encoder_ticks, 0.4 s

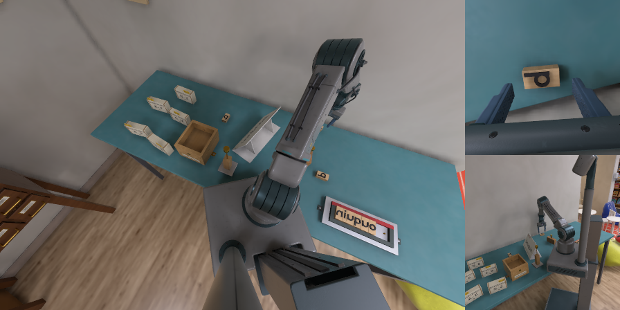R joints 37 55 -24 84 27 47 -21, 428 -465 60, 0 0 -100, 75 66 0, 76. Torso joints 616. Base. Head -12 63. Camera -15 137 747, 44 -9 -89, -21 -98 0
2466,2669,1779,3004,2350,2583,1805,76,616,0,0,2048,1911,2766

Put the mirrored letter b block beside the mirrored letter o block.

2469,2684,1782,3002,2360,2570,1795,76,615,0,0,2048,1912,2764
